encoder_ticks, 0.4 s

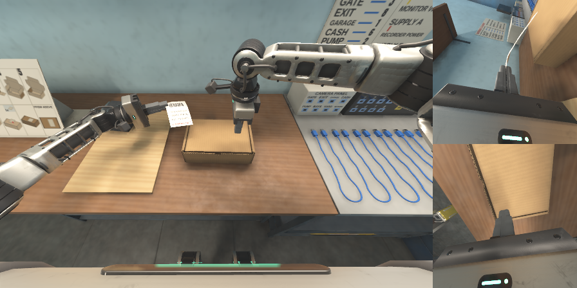R joints 90 26 -94 96 -90 86 -18, 444 -70 153, 0 0 -100, 100 -3 0, 0. L joints 39 47 -48 70 -23 53 167, 555 186 161, 40 -92 0, 0 0 -100, 0. Torso joints 449. Base. Head 0 52. Camera 115 0 495, 62 0 -79, 0 -100 0
3075,2338,976,3136,1020,3026,1840,0,2490,2579,1500,2850,1790,2654,3947,0,449,0,0,2048,2047,2639

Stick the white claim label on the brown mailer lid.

3075,2339,976,3136,1020,3026,1840,0,2563,2482,1432,2775,1746,2742,3957,0,449,0,0,2048,2046,2639
